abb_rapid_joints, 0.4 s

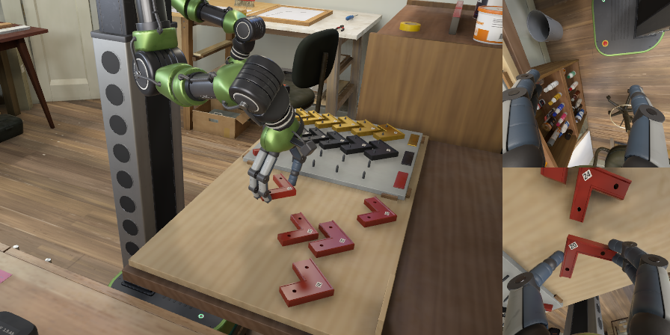R joints 27 3 103 41 -105 98, 463 -335 968, 0 0 -100, -39 -92 0, 67, tips 0 -42 145, 12 40 147, -12 45 147. L joints -11 -51 133 1 -106 -3, 136 202 917, 26 -10 -96, -94 22 -27, 126, tips 0 75 145, 12 -74 147, -12 -74 147. Torso joints 762. Base. Camera 713 -1052 1420, -35 81 -48, 91 41 3
T_ROB_R: MoveAbsJ [26.7,3.0,103.4,41.4,-104.6,97.8], vmax, fine, tool0;
T_ROB_R: g_MoveTo 67.0;
T_ROB_R: Set_thumb [0.0,-41.5,145.2];
T_ROB_R: Set_index [11.5,40.0,146.6];
T_ROB_R: Set_middle [-11.5,45.2,146.8];
T_ROB_L: MoveAbsJ [-11.1,-50.9,132.6,0.7,-106.0,-2.9], vmax, fine, tool0;
T_ROB_L: g_MoveTo 126.1;
T_ROB_L: Set_thumb [0.0,75.2,145.4];
T_ROB_L: Set_index [11.5,-74.1,146.5];
T_ROB_L: Set_middle [-11.5,-74.1,146.5];
Set_torso [761.8];
Set_base [0.0,0.0,0.0];

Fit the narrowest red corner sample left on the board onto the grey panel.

T_ROB_R: MoveAbsJ [12.6,-7.7,115.0,39.2,-96.2,109.2], vmax, fine, tool0;
T_ROB_R: g_MoveTo 52.3;
T_ROB_R: Set_thumb [0.0,-35.3,144.6];
T_ROB_R: Set_index [11.5,37.6,146.2];
T_ROB_R: Set_middle [-11.5,36.4,146.7];
Set_base [-0.1,0.1,0.0];
